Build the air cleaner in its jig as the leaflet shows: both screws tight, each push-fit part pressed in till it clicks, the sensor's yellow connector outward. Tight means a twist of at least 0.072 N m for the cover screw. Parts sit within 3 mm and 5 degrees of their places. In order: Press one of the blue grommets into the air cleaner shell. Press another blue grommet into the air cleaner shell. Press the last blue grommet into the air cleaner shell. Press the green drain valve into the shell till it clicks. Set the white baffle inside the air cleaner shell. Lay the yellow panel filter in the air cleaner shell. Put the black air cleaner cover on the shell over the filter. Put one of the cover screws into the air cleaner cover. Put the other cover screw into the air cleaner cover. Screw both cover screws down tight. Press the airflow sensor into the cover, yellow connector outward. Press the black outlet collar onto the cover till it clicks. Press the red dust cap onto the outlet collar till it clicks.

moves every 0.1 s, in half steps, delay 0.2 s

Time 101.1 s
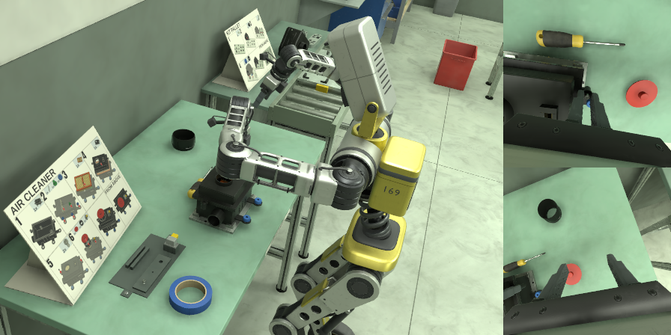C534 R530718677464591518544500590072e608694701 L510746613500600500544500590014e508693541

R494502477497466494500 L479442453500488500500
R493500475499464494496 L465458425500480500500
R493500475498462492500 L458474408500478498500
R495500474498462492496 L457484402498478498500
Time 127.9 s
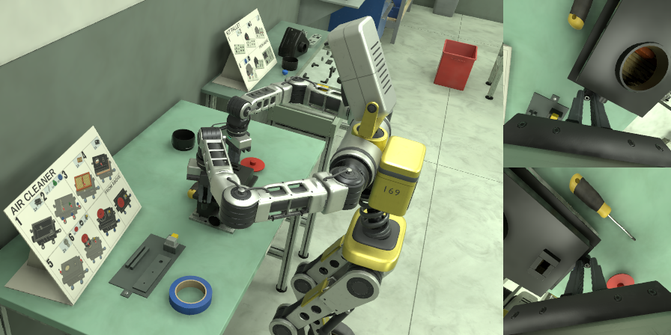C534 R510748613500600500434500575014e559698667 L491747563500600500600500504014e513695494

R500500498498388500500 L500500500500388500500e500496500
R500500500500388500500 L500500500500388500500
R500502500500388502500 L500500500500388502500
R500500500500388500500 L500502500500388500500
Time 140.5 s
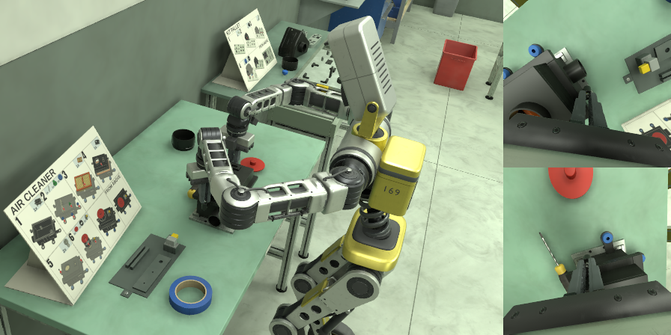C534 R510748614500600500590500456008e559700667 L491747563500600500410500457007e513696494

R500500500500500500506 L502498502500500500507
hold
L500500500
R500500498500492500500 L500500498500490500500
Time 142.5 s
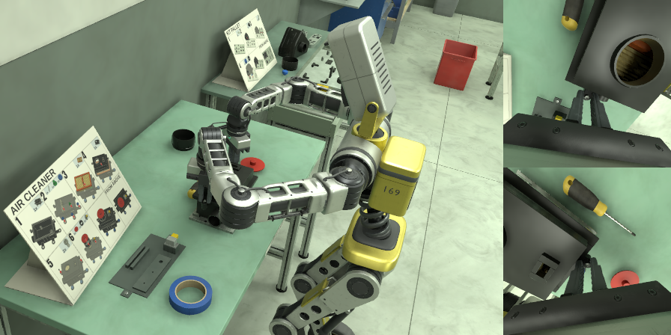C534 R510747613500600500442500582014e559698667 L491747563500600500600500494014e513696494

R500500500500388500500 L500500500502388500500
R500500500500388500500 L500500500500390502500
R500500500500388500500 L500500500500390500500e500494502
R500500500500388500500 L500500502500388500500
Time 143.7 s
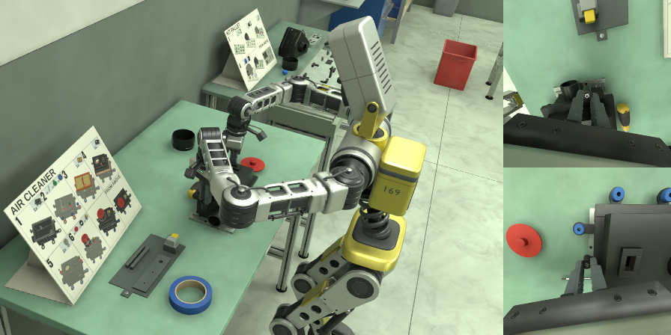C534 R510748613500600500498500400014e559698667 L491747563500600500423500563014e513695494

R500500500500434500500 L500500500500436500500
L500500500500478500500
L500500500500496500500
R500500500500500500486 L500500500500500500486
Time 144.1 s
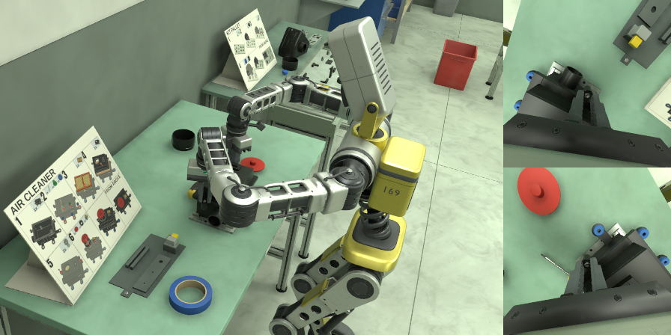C534 R510748614500600500563500422014e559697667 L491747563500600500400500499014e513695494

hold
hold
hold
R500500500500508500500 L500500500500508500500
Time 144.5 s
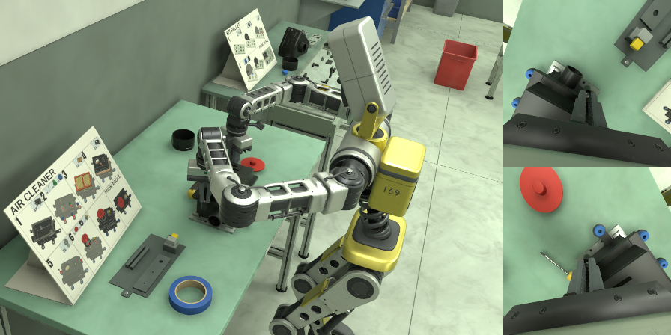C534 R510748613500600500564500423008e559697667 L491747563500600500400500498007e513695494

R500500500500546500500 L500500500500546500500
R500500500500588500500 L500500500500588500500
R500500500500608500500 L500500500500608500500
R500500500500612500500 L500500500500610500500e500498500
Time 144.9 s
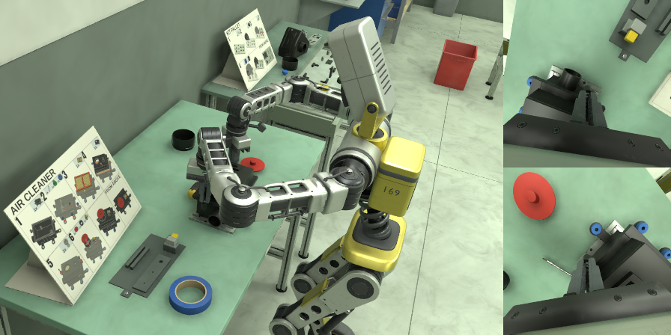C534 R510748613500600500544500410008e559698667 L491747563500600500402500521007e513695494

R500500500500612500500 L500500500500612500500
R500500500500612500500 L500500500500612500500
R500500500500612500500 L500500500500612500500
R500500500500612500500 L498500502500612500500
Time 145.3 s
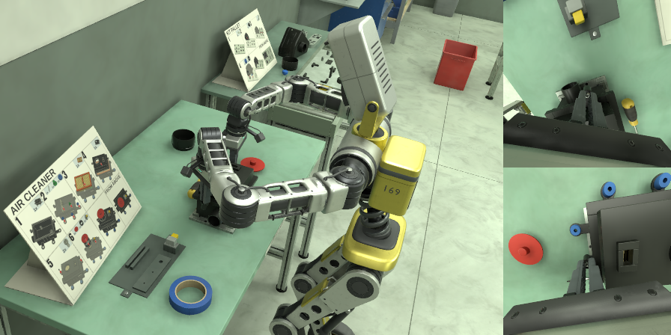C534 R510748613500600500463500407008e559697667 L491747563500600500450500587007e513695494

R500500500500612500500 L500500502500612500500e500494502
R500500500500612500500 L500500502500612500500
R500500500500612500500 L501500504500612500500
R500500500500612500500 L501500504500612500500
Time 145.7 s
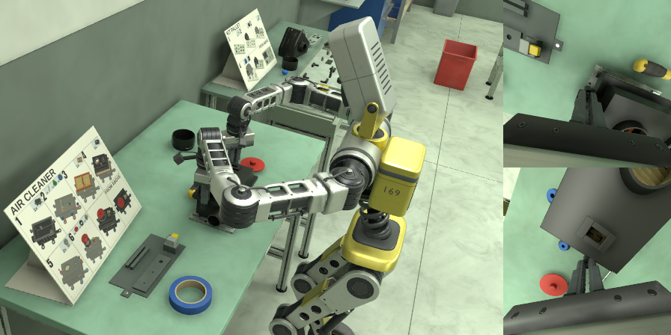C534 R510748614500600500406500465008e559698667 L491747562500600500531500595007e513695494

R500500500500612500500 L501500504502612500500
R500500500500612500500 L501500506502612500500
R500500500500612500500 L501500506502612500500e500496500
R500500500500612500500 L503500506502612500500
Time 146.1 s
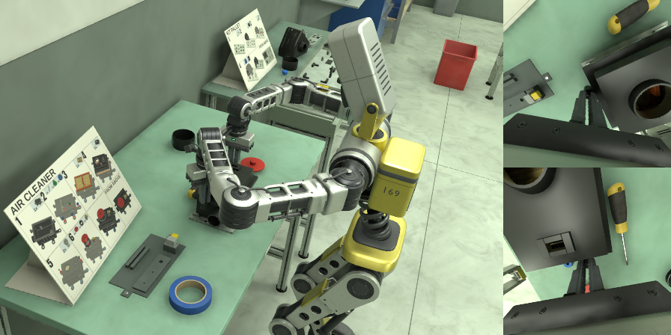C534 R510748614500600500411500546008e559699667 L491747562500600499591500541007e513696494

R500500500500612500500 L503500506502612500500
R500500498500612500500 L503500506500612500500
R500500500500610500500 L503500506500614498500
R500500500500610500500 L505500505500614498500
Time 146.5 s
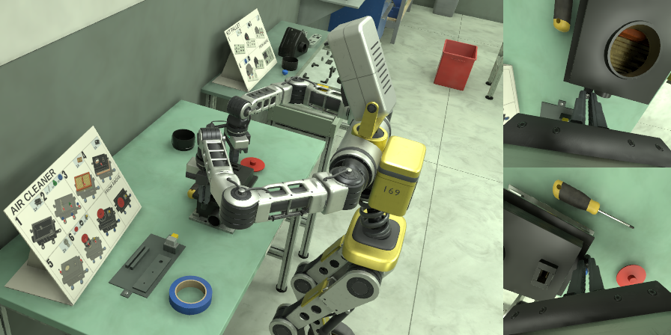C534 R510748614500600500475500597008e559699667 L491747562499600500592501460007e513695494

R500500500500612500500 L505500505502612498500
R500500500500612500500 L505500505502612498500e500496502
R500500500500612500500 L505500505500612498500
R500500500500612500500 L505500505500612498500
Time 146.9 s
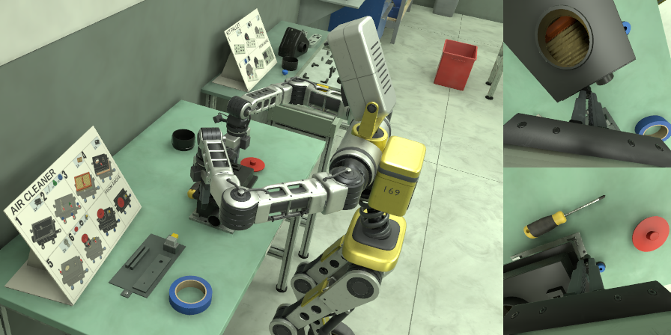C534 R510748614500600500555500584008e559699667 L490747562499600500531500405007e513696494

R500500500500612500500 L505500503500612498500
R500500500500612500500 L505500503500612498500
R500500500500612500500 L505498503500612498500
R500500500500606500510 L505498503500606498510
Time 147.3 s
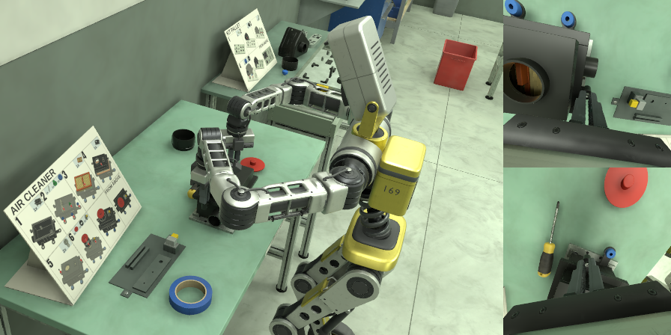C534 R510748613500600500599500515008e559699667 L491747563499600500451500413007e513696494

R500500500500566500506 L502498502500566498507
R502500500500524500500 L502500502500524500500
hold
R500502500
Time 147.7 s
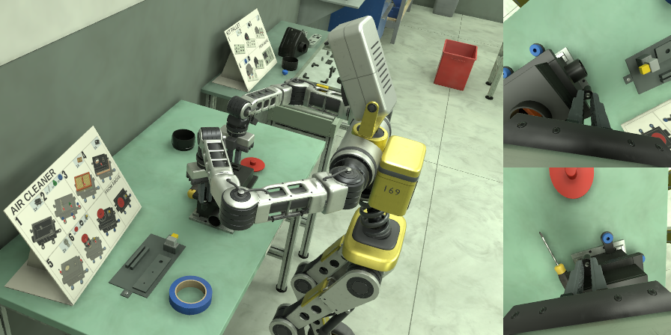C534 R510748613499600500590500456014e559700667 L491747563500600500410500457014e513697494

R500504500e500502500 L500502498e500492500
R500506500e500500500 L500506498
Re500500500
hold
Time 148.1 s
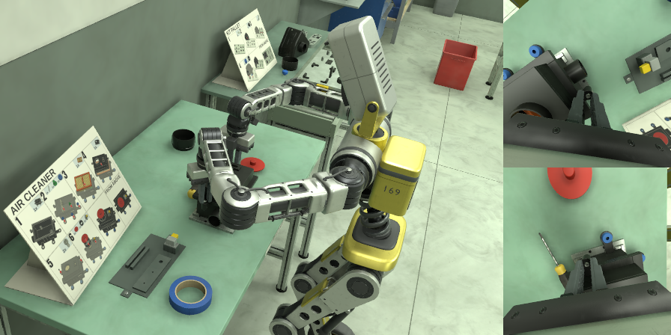C534 R510748613499600500590501456014e559700667 L491747563500600500410500457014e513696494

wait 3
L498502500
hold
hold
R500502500 L498498500
R500498500500492500500 L498496500500492500500
R500498500500452500500 L500496500500454500500
R500498500500412500500 L500498500500412500500
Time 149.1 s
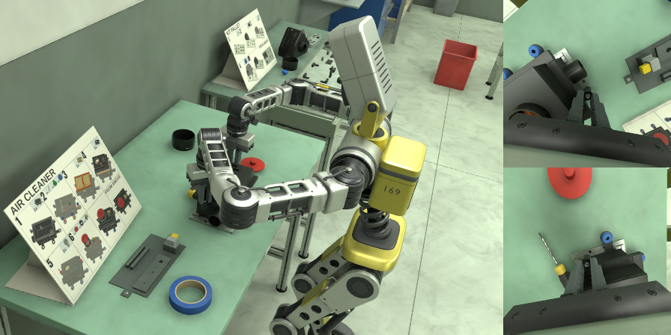C534 R510748613500600500590500456014e559700667 L491748563500600500410500456014e513696494

R500498500500392500500 L500498500500392500500
R498500500500388500500 L500500500500388500500
R498500500500388500500 L500500500500388500500
R500500500500388500500 L500500500500390500500
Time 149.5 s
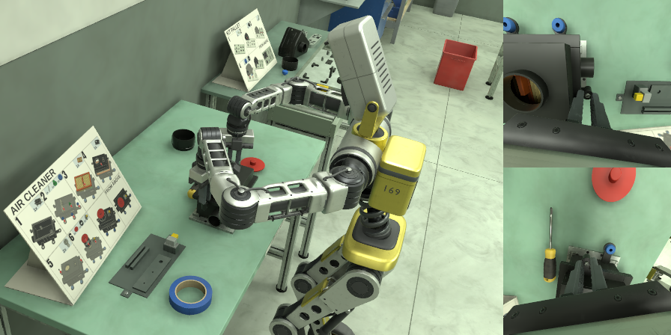C534 R510747613500600500598500520014e559699667 L491747563500600500454500411014e513696494

R500500500500388500500e500500500 L500500500500388500500e500494500
R500500500500388500500 L500500500500388500500
R500500500500390502500 L500500500500388502500
R500500500500390502500 L500500500500388502500
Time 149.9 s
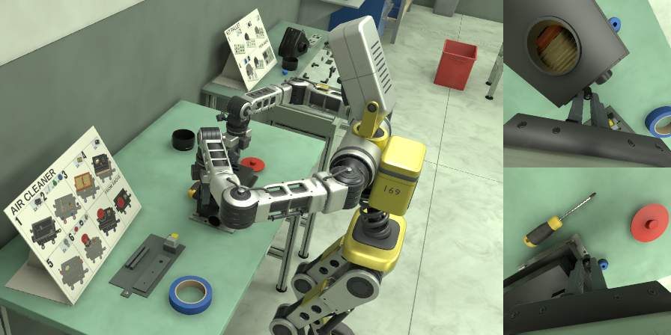C534 R510747613500600500551500586014e559699667 L491747563500600500535500406014e513696494

R500500500500388500500 L500500500502388500500
R500500500500388500500 L500500500502388500500e502494500
R500500500500388500500 L500500500500388500500
R500498500500388500500 L500500500500390500500
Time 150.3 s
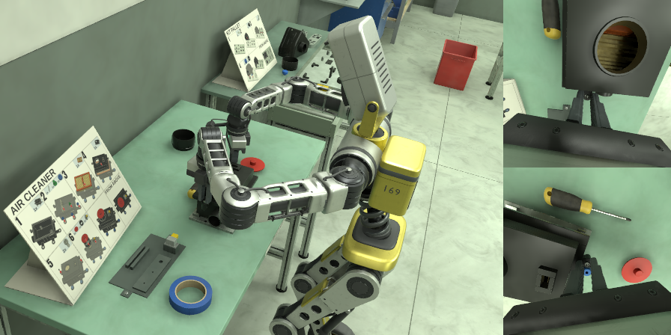C534 R510747613500600500471500596014e559698667 L491747563500600500593500464014e513696494

R500498500500388500500 L500500502500390500500
R500502500500388500500 L500500500500388500500
R500502500500388500500 L500500500500388500500
R500500500500390500500 L500500500500388502500
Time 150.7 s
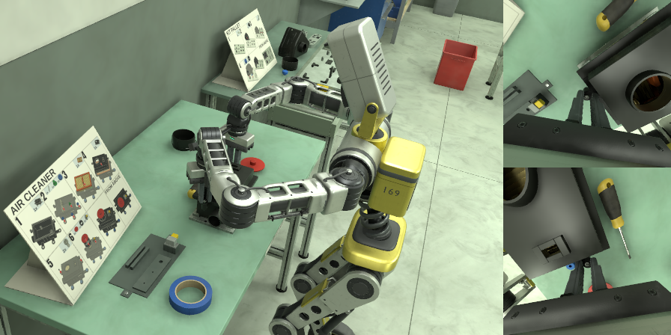C534 R510747613499600500409499542014e559698667 L491747563500600500590500545014e513695494

R500500500500390500500 L500500500500388502500e500496500
R500500500500388500500 L500500500500388500500
R500500500500388500500 L500502500500388500500
R500502500500388500500 L500502500500388500500e500498500
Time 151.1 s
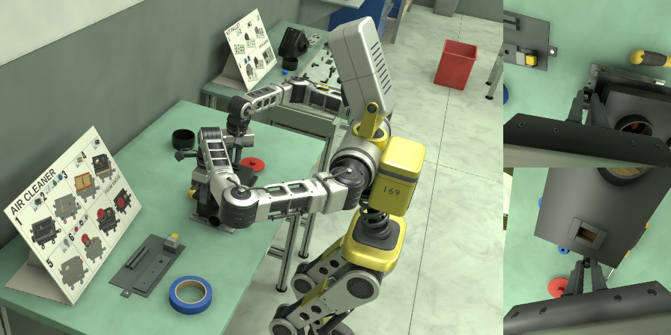C534 R510747613499600500408499461014e559698667 L491747563500600500527500596014e513695494

R500500500500388500500 L500500500500388500500
R500500500500388500500 L500498500500388500500
R500500500500388500500 L500500500500390500500
R500500500500388500500 L500500500500390502500e502494498
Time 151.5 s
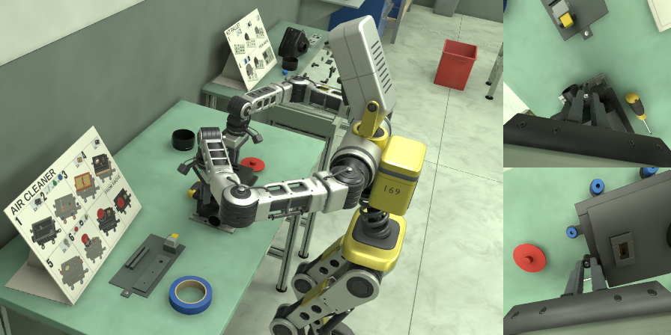C534 R510747613500600500468500405014e559697667 L491747563500600500446500584014e513695494

R500500500500388500500 L500500500500388502500
R500498500500396500500 L500498500500396500500
R500498500500436500500 L500500500500434500500
R500500500500476500500 L500502500500476500500
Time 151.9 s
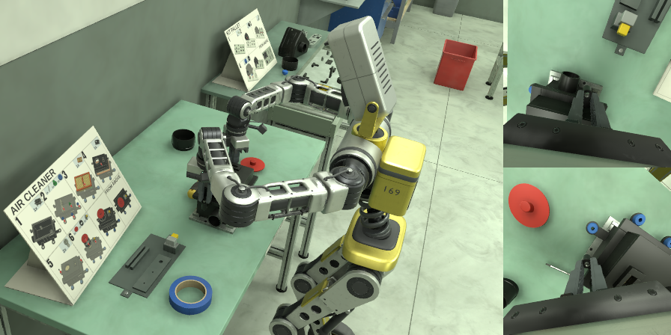C534 R510747613500600500548500412014e559697667 L491747563499600500401499517014e513694494

hold
R500500500500502502486 L500500500502500500486
hold
R500500500500500500500
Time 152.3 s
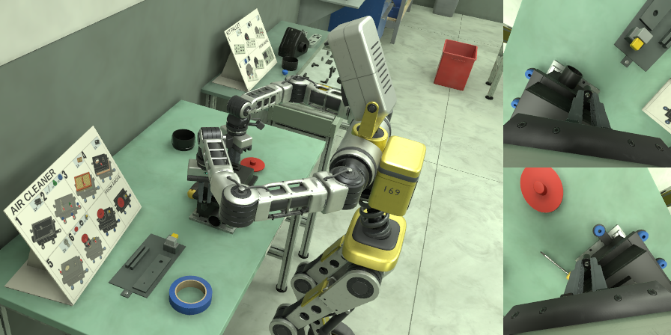C534 R510747613500600500564500423014e559697667 L491747563500600500400499497014e513695494

hold
R500500500500508500500 L500500500498508500500
R500502500500548500500 L500500500498548500500
R500504500500588500500 L500502500500588500500
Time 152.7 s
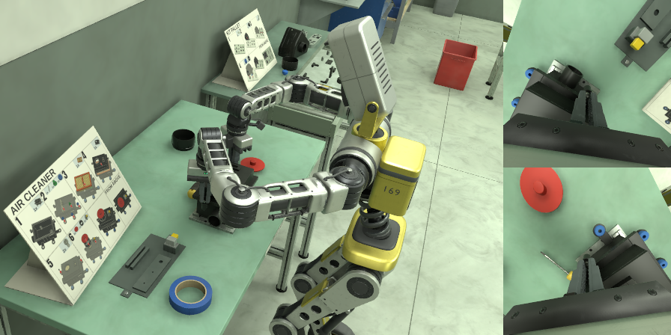C534 R510747613499600500564500423007e559697667 L491747563500600500400500498007e513695494

R500506500500606498500 L500504500500608500500
R500506500500610498500 L500506500500612500500e502496498
R500508500500612500500 L498508500500612500500
R500510500500612500500 L498508500500612500500
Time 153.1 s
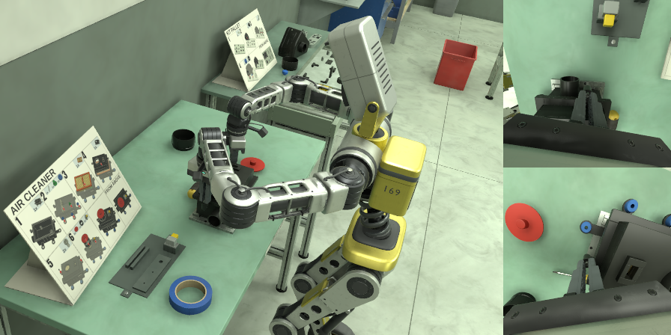C534 R510747613500600500505500400007e559697667 L491747563500600500419500559007e513695494

R500510500500612498500 L498510500500612500500
R500510500498612498500 L498510502498612500500
R500510500498612498500 L496508503498612500500
R500510500500612498500 L496508503500612500500
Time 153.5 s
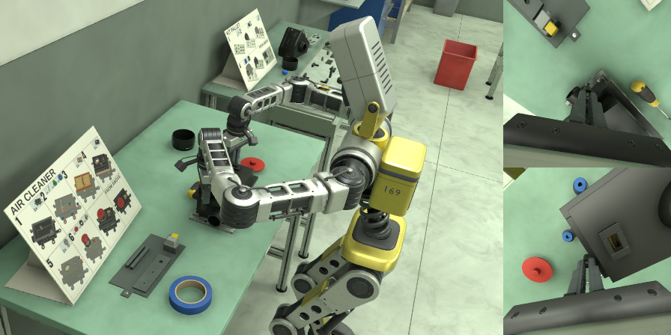C534 R510747613499600500429500430007e559698667 L491747562500600500490500599007e513695494

R500510500500612500500 L499508504502612498500
R500510500500612500500 L499508504502612498500e500498502
R500510500498612500500 L499508506500612498500e500494500
R500510500498612498500 L499508506502612500500
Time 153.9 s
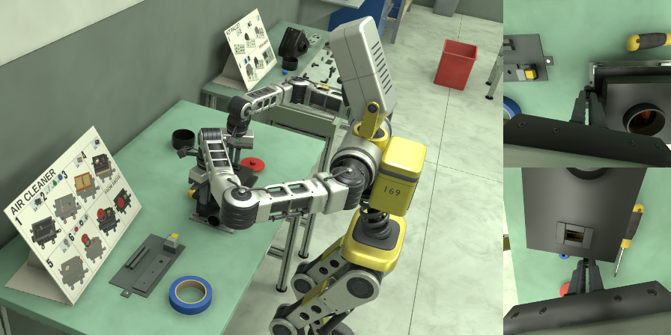C534 R510747613499600500400499506007e559698667 L491747562500600499567501575007e513696494

R500510500500612498500 L501508506502612498500
R500510500500612498500 L502508508502614498500
R500510500500612500500 L503508507500614498500
R500510500500612500500 L503508507502614498500
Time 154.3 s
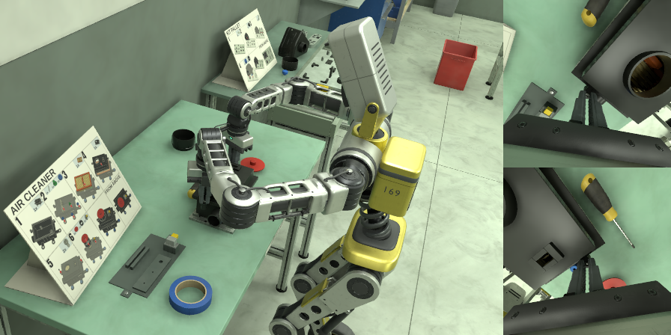C534 R510747613500600500438500578007e559699667 L491747562499600499600501501007e513695494

R500510500500612498500 L503508507502614498500
R500508500500612498500 L505508505502614498500e500496502
R500508500500614498500 L505508503500612498500
R500508500500614500500 L503508504500612498500
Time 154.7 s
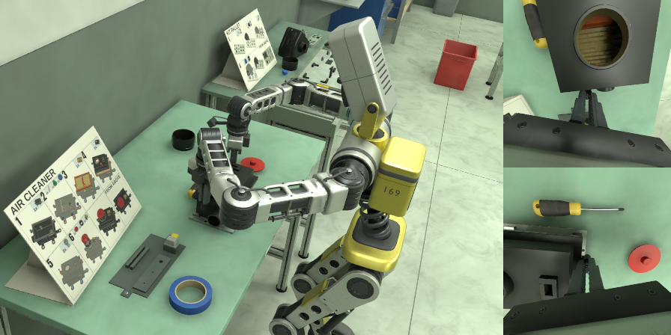C534 R510747613500600500516500599008e559699667 L491747562499600500567501426008e513696494

R502508500500612500500 L502508502500612498500
R502508500500612498500 L500508502500614498500
R500506498500612498500 L500506502500614498500
R500506498500612498500 L501504504500612500500
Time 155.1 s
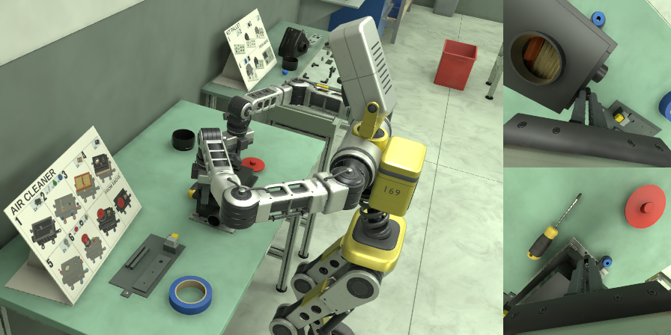C534 R510747614499600500584501554007e559700667 L491747562499600500491500400007e513695494

R500504498498612500500 L501502504500612500500
R500502500498606500500e503504504 L501500504500606498500e498494502
R500502500500568500500 L503500504500568498500
hold
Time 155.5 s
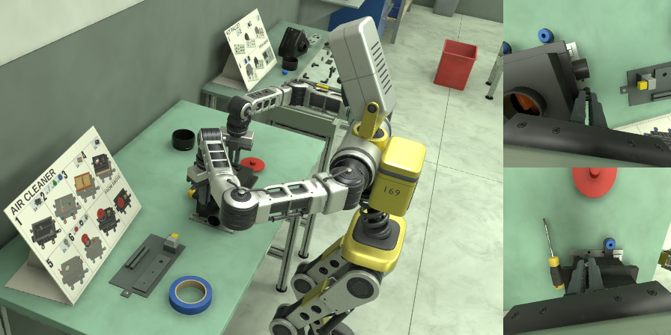C534 R510747613499600500597501475008e559701667 L491748562499600500420499440008e513696494

R500502500500504500500 L503500504
hold
R500502500500500500510 L503500504502502500510
R500502500500500500506 L503500504502500500507
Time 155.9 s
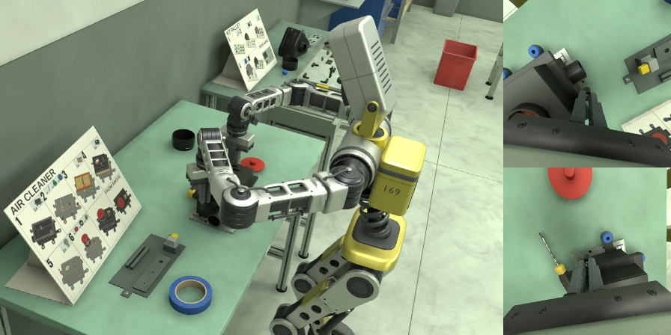C534 R510747613500600500590500456008e559701667 L491748562500600499410499457007e513695494

hold
L500500500500500500500
R500500500500492500500 L500500500500492500500
R500500500500454500500 L500500500500454500500
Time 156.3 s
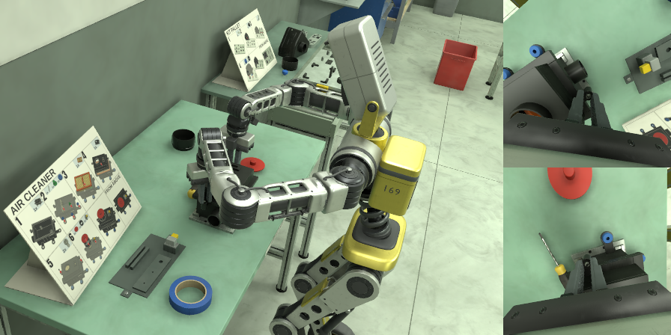C534 R510748613500600500590500456014e559701667 L491748563500600500410500457014e513695494

R500498500500412500500 L500500500500412500500
R500498500500392500500 L500500500500392500500
R500500500500388500500 L500500500500388500500
R500502500500388500500 L500500500500388500500e502496500
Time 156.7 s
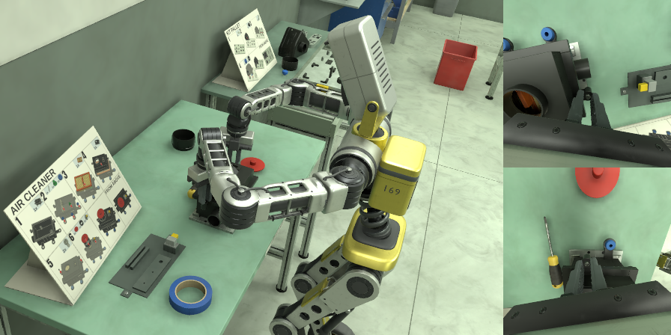C534 R510747613500600500600500498014e559700667 L491747563500600500437500423014e513696494

R500500500500388500500 L500500500500388500500
R500500500500388500500 L498498500502388500500
R500498500500388500500 L498498500502388500500
R500500500500388500500 L500500500500388500500
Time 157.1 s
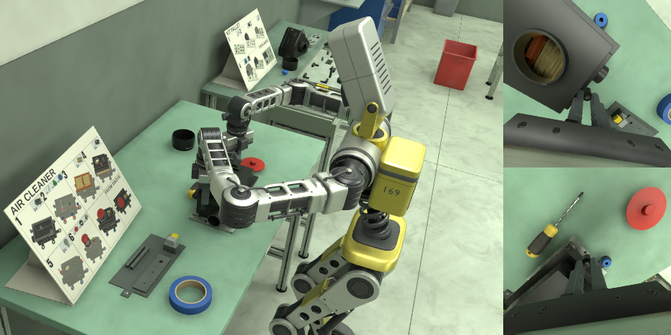C534 R510747613500600500568500573014e559700667 L491747563500600500515500401014e513695494

R498500500500388500500 L500500500500390500500e500496500
R498500500500388500500 L500500500500390500500
R500500500500396500500 L500500500500396502500
R502500500500436500500 L500502500500434500500
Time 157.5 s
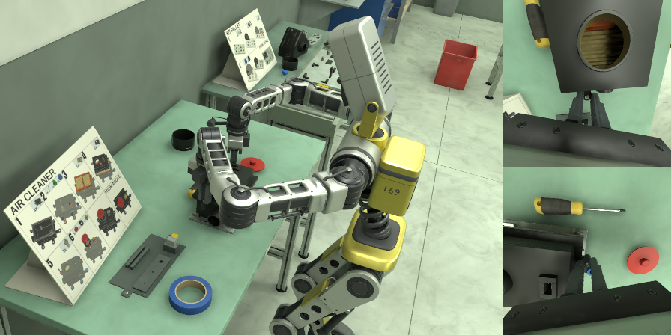C534 R510747614500600500491500600014e559699667 L491747563500600500583500445014e513695494

R500500500498478500500 L500500500500476500500
R500500500498496500500
R500500500500500500486 L500500500500500500486
hold
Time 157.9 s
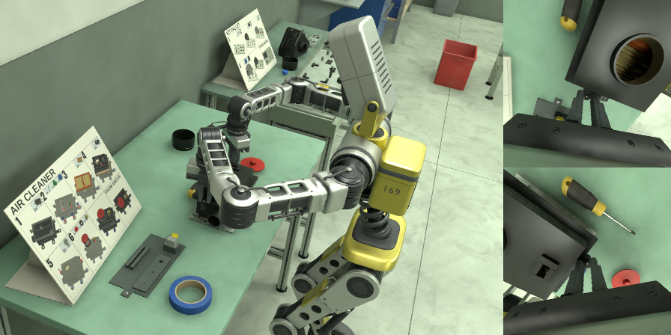C534 R510747613500600500453500588014e559699667 L491747563500600500598500482014e513695494

hold
hold
R500500500500508500500 L500500500500508500500
R500502500500546500500 L500502500500548500500
R500502500500590500500e500504500 L500504500500590500500e500496500
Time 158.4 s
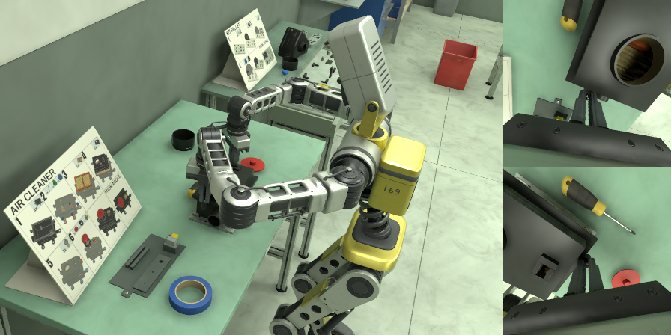C534 R510747613500600500453500588007e559699667 L491747563500600500598500482007e513695494

R500504500500608500500 L500504500500608500500
R500506500500612500500 L500506500500610500500
R500508500500612498500 L500508500500612500500
R500508500500612498500 L500508500500614500500
